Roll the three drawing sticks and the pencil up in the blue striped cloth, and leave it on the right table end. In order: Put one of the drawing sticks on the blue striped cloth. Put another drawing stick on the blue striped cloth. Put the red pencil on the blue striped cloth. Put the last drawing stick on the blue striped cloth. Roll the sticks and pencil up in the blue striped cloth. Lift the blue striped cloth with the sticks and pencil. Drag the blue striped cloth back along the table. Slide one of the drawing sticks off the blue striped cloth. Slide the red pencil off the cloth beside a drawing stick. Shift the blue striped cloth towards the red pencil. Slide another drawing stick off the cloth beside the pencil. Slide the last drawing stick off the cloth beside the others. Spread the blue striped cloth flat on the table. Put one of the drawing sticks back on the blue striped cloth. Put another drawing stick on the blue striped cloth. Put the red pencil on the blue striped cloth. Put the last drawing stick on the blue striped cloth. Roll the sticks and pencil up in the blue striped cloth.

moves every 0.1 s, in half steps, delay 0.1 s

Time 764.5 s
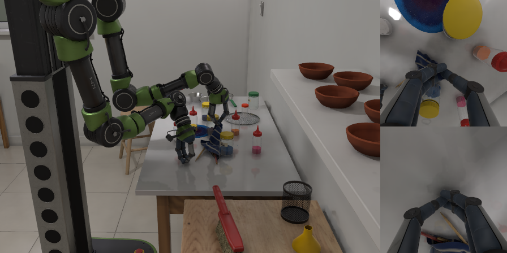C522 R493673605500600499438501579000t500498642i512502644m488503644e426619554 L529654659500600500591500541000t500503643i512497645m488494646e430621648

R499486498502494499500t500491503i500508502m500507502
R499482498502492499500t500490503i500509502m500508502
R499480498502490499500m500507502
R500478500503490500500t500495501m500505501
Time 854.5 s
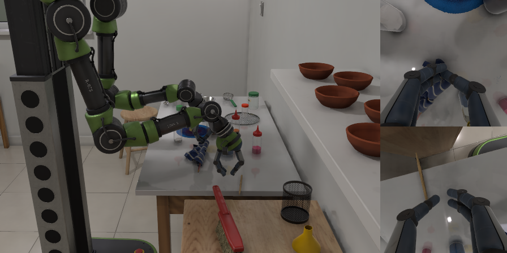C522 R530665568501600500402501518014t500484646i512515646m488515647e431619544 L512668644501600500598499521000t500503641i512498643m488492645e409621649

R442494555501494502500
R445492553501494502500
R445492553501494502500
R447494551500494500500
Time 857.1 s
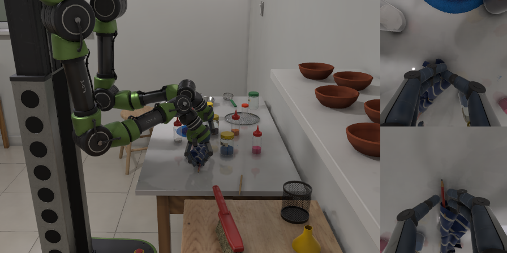C522 R505669592500600500401500512014t500484646i512515646m488515647e419621543 L512668644501600500598499521000t500503641i512498643m488492645e409621649

R499514496
R499508498
hold
hold
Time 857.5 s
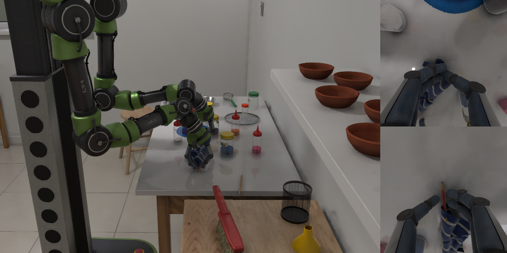C522 R505671591500600500401500513014t500484646i512515646m488515647e419621543 L512668644501600500598499521000t500503641i512498643m488492645e409621649

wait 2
R499502498
R499504498
R499506498
R497506500
R497508500
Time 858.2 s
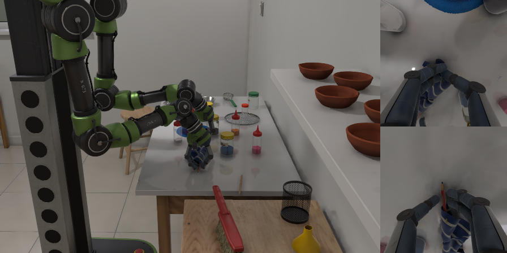C522 R506672591500600500401500513014t500484646i512515646m488515647e419621542 L512668644501600500598499521000t500503641i512498643m488492645e409621649

R497510500
R499510498
R499498498
R497498500
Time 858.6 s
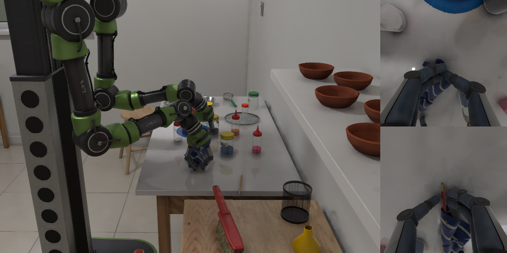C522 R506673591500600500401500513013t500485645i512515646m488515646e419621542 L512668644501600500598499521000t500503641i512498643m488492645e409621649

Rt500499500
hold
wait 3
Rt500505500i500496500m500495500
hold
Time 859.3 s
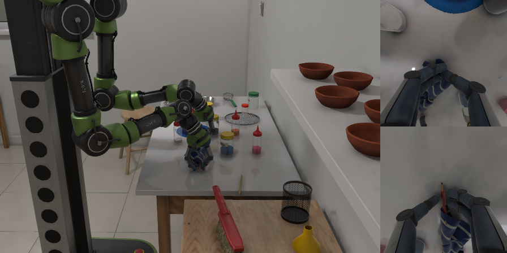C522 R505673591500600500401500513014t500484645i512515646m488515646e419621542 L512668644501600500598499521000t500503641i512498643m488492645e409621649

Ri500496500m500495500
Rt500505500i500496500m500495500
Rt500505500i500496500m500495500
Rt500505500i500496500m500495500
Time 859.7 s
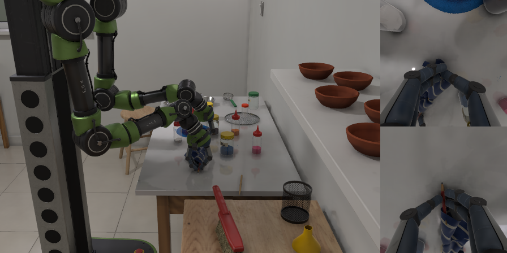C522 R505673591500600500401500513003t500490645i512510646m488509647e419621542 L512668644501600500598499521000t500503641i512498643m488492645e409621649

R499502498t500499500i500495500m500500499
Rt500503498i500499499m500497498
Ri500499499
Rm500497499
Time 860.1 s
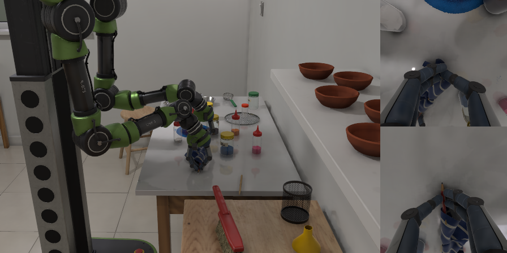C522 R505673591500600500401500513001t500490645i512508647m488508647e419621542 L512668644501600500598499521000t500503641i512498643m488492645e409621649

hold
hold
hold
hold
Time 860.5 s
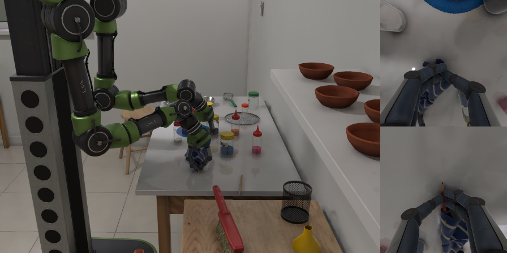C522 R505673591500600500401500513001t500491645i512509646m488508647e419621542 L512668644501600500598499521000t500503641i512498643m488492645e409621649

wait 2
R497502497
R496502493
R496502485
R494502477
R493502469499502498500
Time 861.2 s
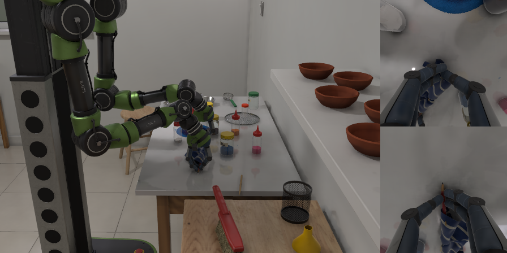C522 R505673590500600500401500513001t500491645i512509646m488508647e418621542 L512668644501600500598499521000t500503641i512498643m488492645e409621649

R492502465
R492502465
R492502465
R492502465
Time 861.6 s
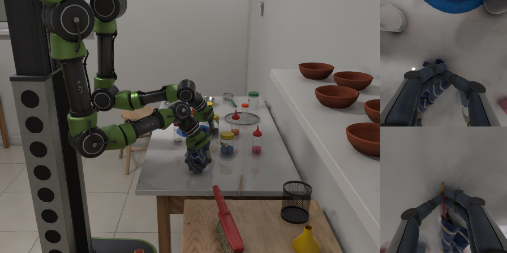C522 R505673585501600500401501514001t500491645i512509646m488508647e415621540 L512668644501600500598499521000t500503641i512498643m488492645e409621649

R492502471
R494502477
hold
R496502493
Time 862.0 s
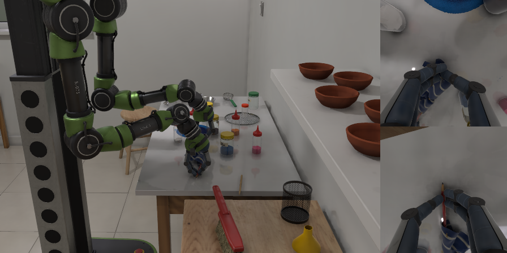C522 R504673580501600500401501514000t500491645i512509646m488508646e413621538 L512668644501600500598499521000t500503641i512498643m488492645e409621649

hold
Ri500497499
hold
R496502495
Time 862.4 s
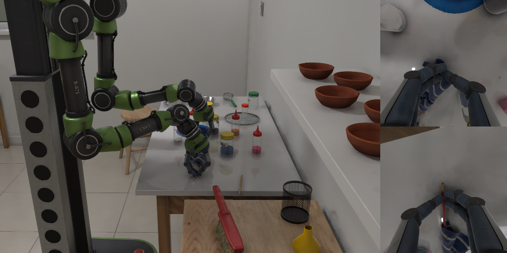C522 R504673580501600499401501514000t500491645i512509646m488508646e412621538 L512668644501600500598499521000t500503641i512498643m488492645e409621649

R495502491
R495502484
R494502474
R494502464
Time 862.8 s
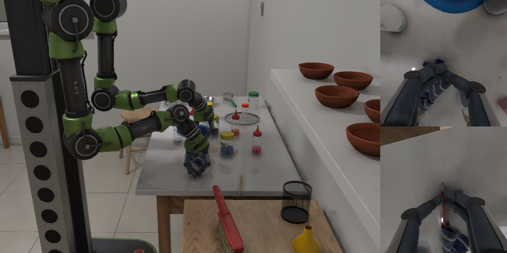C522 R503673579501600500401501514000t500491645i512509646m488508646e412621537 L512668644501600500598499521000t500503641i512498643m488492645e409621649

R492502455
R491502451
R491502448
R491502448
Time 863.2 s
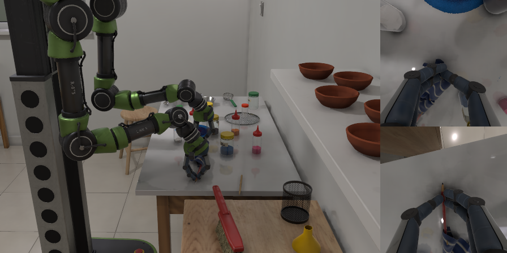C522 R503673572501600500401501514000t500491645i512509646m488508646e408621536 L512668644501600500598499521000t500503641i512498643m488492645e409621649

R491502451501500502500
R492502449
R495502453
R501502458
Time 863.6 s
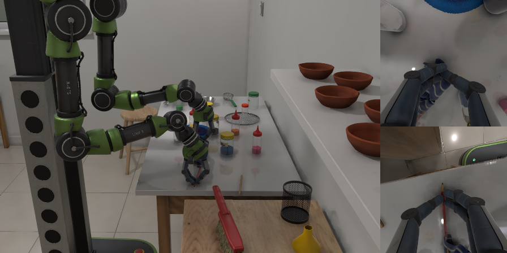C522 R502673564500600500401500514000t500491645i512508646m488508646e404621535 L512668644501600500598499521000t500503641i512498643m488492645e409621649

R516502469
R532502479498502501500
R542502489498504501500
R546502493
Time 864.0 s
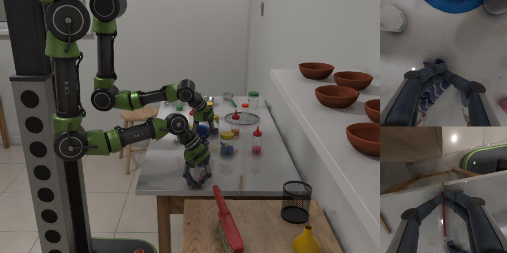C522 R504673558500600500401500514000t500491645i512509646m488508646e404621535 L512668644501600500598499521000t500503641i512498643m488492645e409621649

R549502496499504498500
R549502496499504498500
R548502499
R548502499500504500500
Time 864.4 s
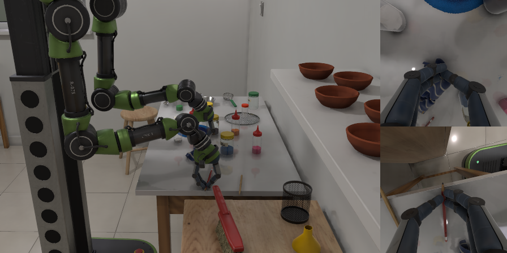C522 R512673557499600500401500516000t500491645i512509646m488508646e412621538 L512668644501600500598499521000t500503641i512498643m488492645e409621649

R548502499500504500500
R547502498500504500500
R547502498500504500500
R547502498500504497500
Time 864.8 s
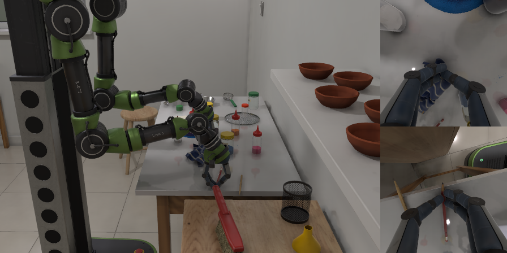C522 R521673557499600500402499519000t500491645i512509646m488508646e420621540 L512668644501600500598499521000t500503641i512498643m488492645e409621649

R546502499500504497500
R541502500
R533500499500502500500
R523502499500502500500
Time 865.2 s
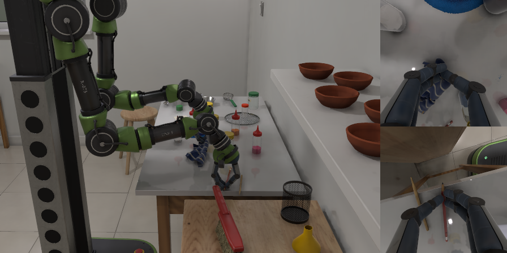C522 R529673557500600500402500521000t500491645i512509646m488508646e428620541 L512668644501600500598499521000t500503641i512498643m488492645e409621649

hold
R504502499
hold
hold
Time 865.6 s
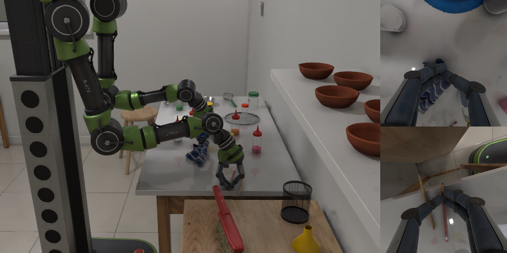C522 R532673557500600500402500521000t500491645i512509646m488508646e431619542 L512668644501600500598499521000t500503641i512498643m488492645e409621649

R500500500t500502500i500498499m500498500
Rt500501500i500499500m500499500
Rt500499500i500501500m500500499
R497500500t500498500i500502500m500502500
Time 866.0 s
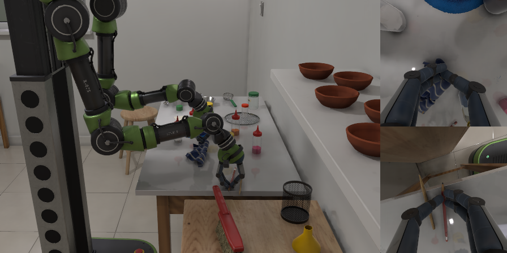C522 R532673557500600500402500522000t500491645i512509646m488508647e431619542 L512668644501600500598499521000t500503641i512498643m488492645e409621649

Rt500497500i500503500m500503500
Rt500496500i500504500m500504500
Rt500494500i500505500m500505500
Rt500494500i500503500m500505500
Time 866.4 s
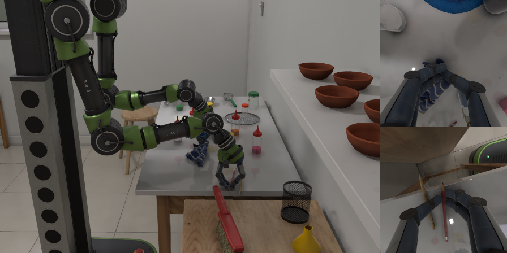C522 R532673557500600500402500522005t500489645i512512646m488511646e431619542 L512668644501600500598499521000t500503641i512498643m488492645e409621649

Rt500494500m500503500
R499496498
R499494498t500499500
R500492500
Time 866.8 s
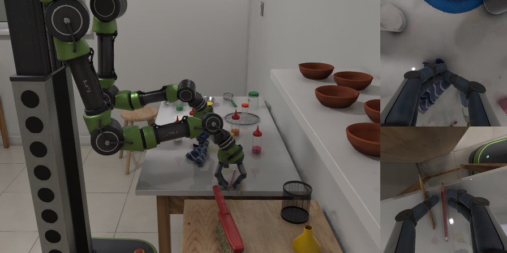C522 R532673557500600500402500522016t500482645i512514646m488515646e431619542 L512668644501600500598499521000t500503641i512498643m488492645e409621649

Rt500504499i500497499m500497499
Rt500502500i500501500m500500501
R497498500i500498500m500498500
Rt500498501i500501501m500501501
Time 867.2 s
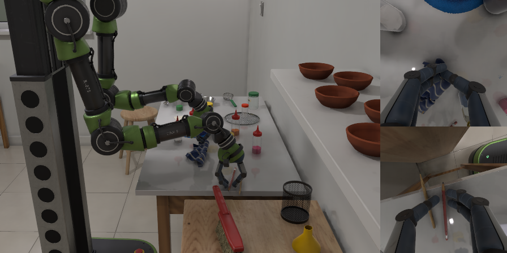C522 R532672557500600500402500522013t500484645i512513646m488514647e431619542 L512668644501600500598499521000t500503641i512498643m488492645e409621649

Rt500500501i500501501m500501500
R497496500
R499492498i500501500
R498484501
R497478503
R489472509t500499500i500501500
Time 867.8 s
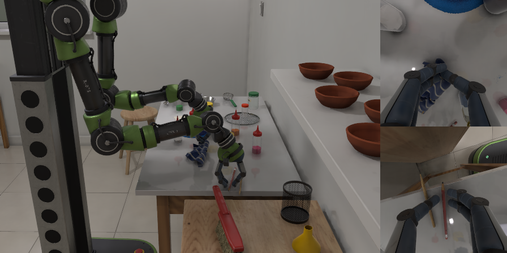C522 R532671557500600500402500522014t500484646i512515647m488515647e431619542 L512668644501600500598499521000t500503641i512498643m488492645e409621649

R480472514
R468476524503502500500t500498500i500502500m500501500
R457482533t500499500i500501500
R448488540503502500500t500498500i500502500m500502500
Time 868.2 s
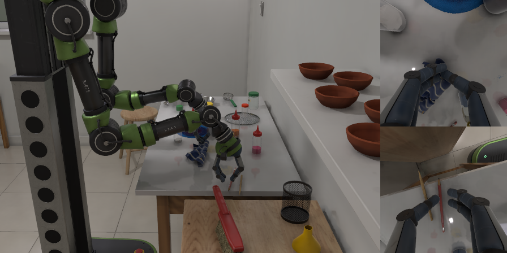C522 R529667559500600500402500522015t500483646i512516647m488515647e429620542 L512668644501600500598499521000t500503641i512498643m488492645e409621649

R443490544503502500500t500500499i500501500m500501500
R441492545503502500500t500498500i500502500m500502500
R440492547504502502500t500499500i500501500m500501500
R443492547504502502500t500498500i500502500m500502500
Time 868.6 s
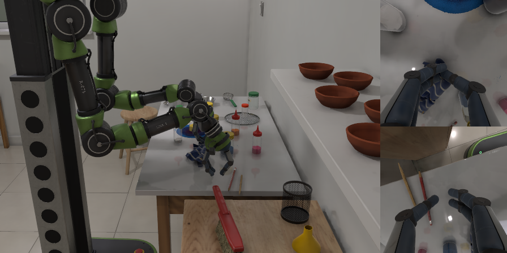C522 R520665567500600502403500523018t500482645i512517647m488517647e422621541 L512668644501600500598499521000t500503641i512498643m488492645e409621649

R441490548506502501500t500499500i500501500m500501500
R443490547t500498500i500502500m500503500
R443490547t500499500i500501500m500501500
R444490548503502500500t500498500i500502500m500502500
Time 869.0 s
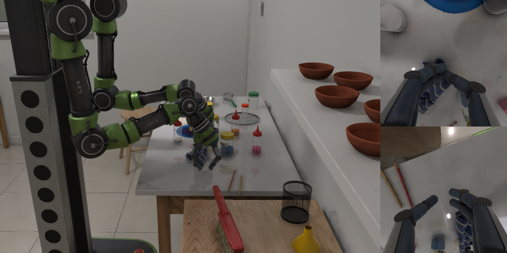C522 R510663575500600504403499524022t500480645i512519647m488518647e416621540 L512668644501600500598499521000t500503641i512498643m488492645e409621649

R445492550504502502500t500499500i500501500m500501500
R451494553506504501500t500498500i500502500m500502500
R456496557504506502500t500499500i500501500m500501500
R464498558504508502500t500498500i500502500m500502500
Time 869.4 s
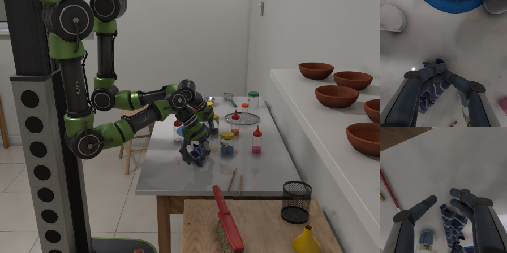C522 R501662584500600506403498525025t500478645i512520647m488520647e413621538 L512668644501600500598499521000t500503641i512498643m488492645e409621649

R472500554501510502500t500499500i500501500m500501500
R477502547503510500500t500498500i500502500m500502500
R482502538503508500500t500499500
R484502528
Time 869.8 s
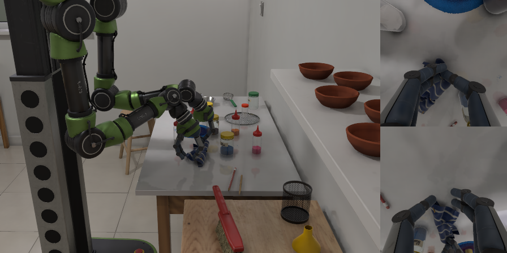C522 R496662593500600507405498531028t500477646i512522647m488522647e414621539 L512668644501600500598499521000t500503641i512498643m488492645e409621649

R491500520501504502500
hold
hold
hold
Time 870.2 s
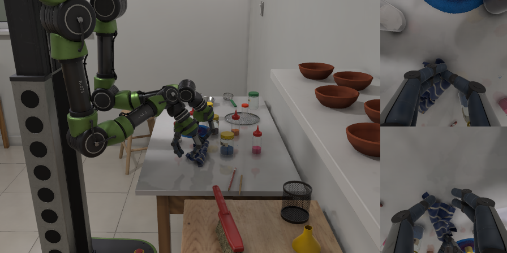C522 R494662598500600508406497533030t500476646i512523647m488523647e415621541 L512668644501600500598499521000t500503641i512498643m488492645e409621649

hold
R498498501
R498498504
R498500510500500497500
R497500513502500496500
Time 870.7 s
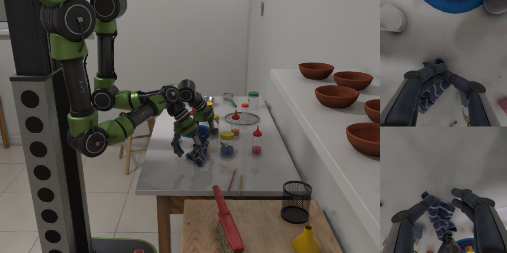C522 R494662598500600508406497534030t500476646i512523647m488523647e416621541 L512668644501600500598499521000t500503641i512498643m488492645e409621649

R497500513502500496500i500499500m500499500
R497500513502500496500
R497502513502500496500
R499502514502500496500
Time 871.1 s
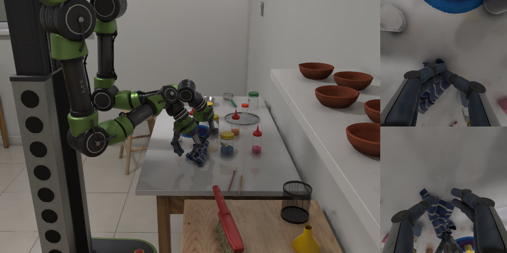C522 R494662601502600509406499534029t500476646i512522647m488522647e416621541 L512668644501600500598499521000t500503641i512498643m488492645e409621649

R499502514502500496500t500501500
R499500514503500495500
R499500514
R497500515502500496500
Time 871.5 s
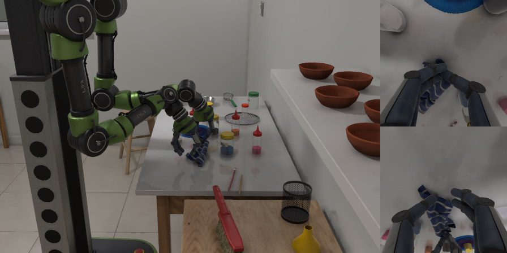C522 R494663603505599511406501534028t500477645i512522647m488522647e416621541 L512668644501600500598499521000t500503641i512498643m488492645e409621649

R497500515501502494500
R496500514501500494500i500499500
R497500513502500496500
R497500513502500496500
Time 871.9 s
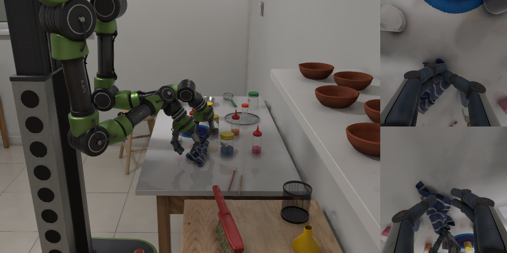C522 R494663606508599511406503534028t500477645i512522647m488522647e416621542 L512668644501600500598499521000t500503641i512498643m488492645e409621649

R497500513502500496500
R497498513502500496500
R499500514502500496500t500501500m500499500
R499500514502500496500
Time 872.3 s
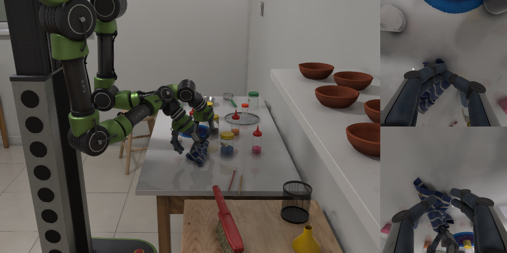C522 R493663608510599512406505534028t500477645i512521647m488522647e416621542 L512668644501600500598499521000t500503641i512498643m488492645e409621649

R496502514502500496500
R496500514502502496500
R497502513502502496500i500499500m500499500
R497502513
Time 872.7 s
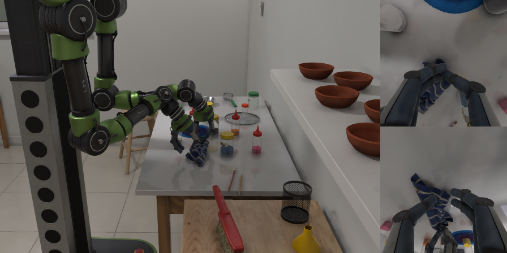C522 R493663611512598513406507535026t500478645i512521647m488521647e416621543 L512668644501600500598499521000t500503641i512498643m488492645e409621649

R498504510
R498506510
R500506510502500499500
R499506511t500501500
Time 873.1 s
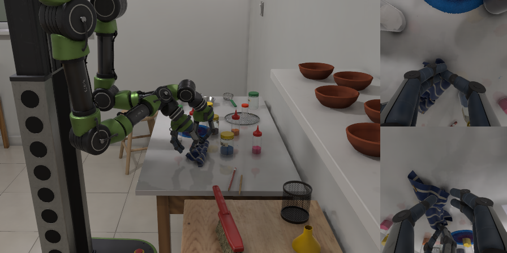C522 R493664613513598513407508535026t500478645i512520647m488520647e417621544 L512668644501600500598499521000t500503641i512498643m488492645e409621649

R500506510
R499508508
R501510507
R499510508
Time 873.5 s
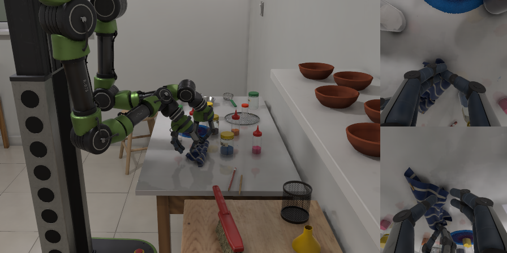C522 R494666615513598514407508535025t500479645i512520647m488520647e418621545 L512668644501600500598499521000t500503641i512498643m488492645e409621649

R499512506
R500512503
R500512500
R500512500
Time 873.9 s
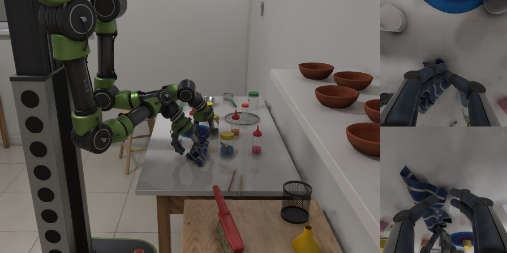C522 R494668616513598514407508535025t500479645i512520647m488520647e418621545 L512668644501600500598499521000t500503641i512498643m488492645e409621649

R500512500
R500512500
R499512498
R497510500
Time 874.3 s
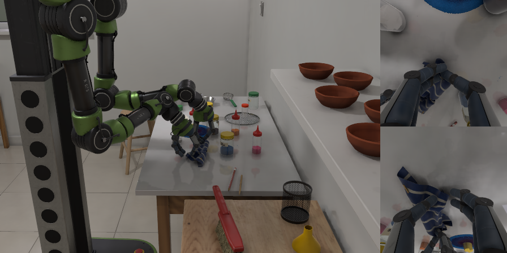C522 R494670616513598514407508535025t500479645i512520647m488520647e418621546 L512668644501600500598499521000t500503641i512498643m488492645e409621649

R497508500
R497504500
R499502498
hold
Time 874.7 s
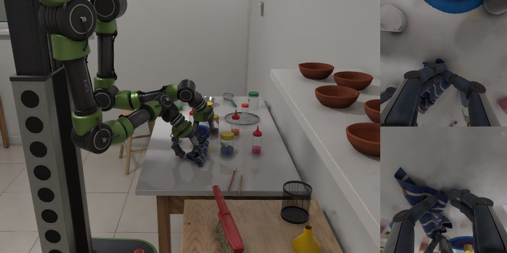C522 R494672616513598514407508535025t500479645i512520647m488520647e418621545 L512668644501600500598499521000t500503641i512498643m488492645e409621649

hold
Rt500501500i500498500m500499500
Rt500502499i500498499m500498499
Rt500509497i500493498m500493498
Rt500515494i500488496m500488496
Rt500517493i500486495m500486495
Rt500497502i500501501m500501501
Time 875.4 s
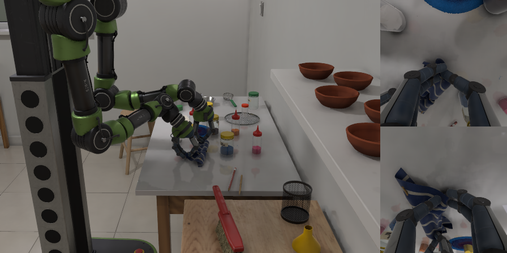C522 R494672616513598514407508535005t500490641i512512644m488512644e418621545 L512668644501600500598499521000t500503641i512498643m488492645e409621649

Rt500498502i500500501m500500501
Rt500503500i500496500m500496500
Rt500513494i500490496m500490496
Rt500515493i500488495m500488495
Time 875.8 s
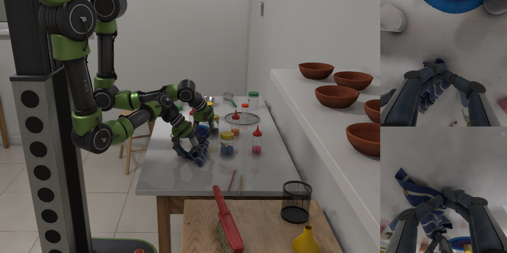C522 R494672616513598514407508535000t500493641i512508644m488508644e418621545 L512668644501600500598499521000t500503641i512498643m488492645e409621649

Rt500512494i500490496m500489496
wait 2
Rt500511495i500492497m500488495
hold
Rt500512494
Ri500491496m500487495
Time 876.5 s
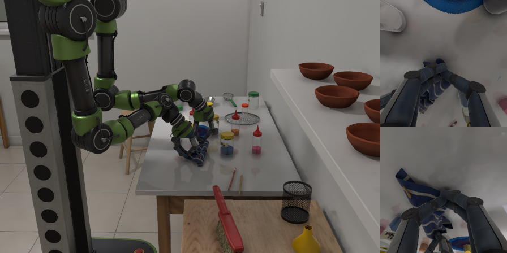C522 R494672616513598514407508535000t500497641i512502643m488506645e418621545 L512668644501600500598499521000t500503641i512498643m488492645e409621649

hold
Rt500512494
Rm500487494
hold
Rt500513493
R497498497i500491496 L497498497
R495498494499498498500 L496498495
R495496491497498500500 L494498492
R494496489m500486494 L494498489500502500500
R494494489498498501500 L494498489
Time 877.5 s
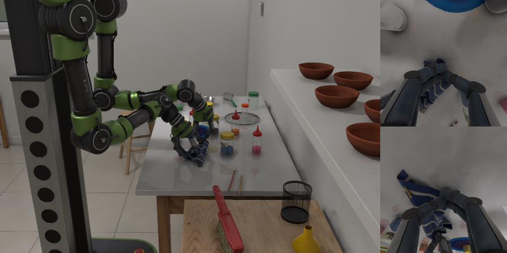C522 R494672615514598513406508534000t500497641i512502643m488506645e418621545 L511668643501600500598499521000t500503641i512498643m488492645e409621649

R491494489 L495498488
R491494489498498501500t500514493i500491495 L494498489500502500500
R491494486 L493498488
R491494486498498501500i500490495 L493498488500502500500
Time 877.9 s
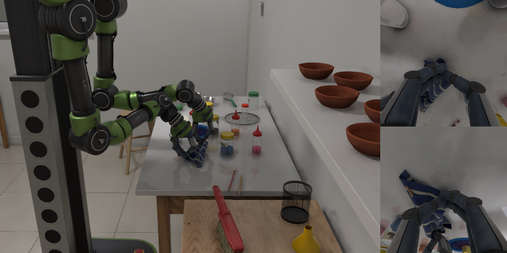C522 R492671613513598512406508533000t500497641i512502643m488506645e417621544 L511668641500600500598499520000t500503641i512498643m488492645e408621650

R491494486498498501500 L494500489
R493496488m500485493 L494500489500502500500
R493496488498498501500 L492500491
R493496488 L491498489500502500500
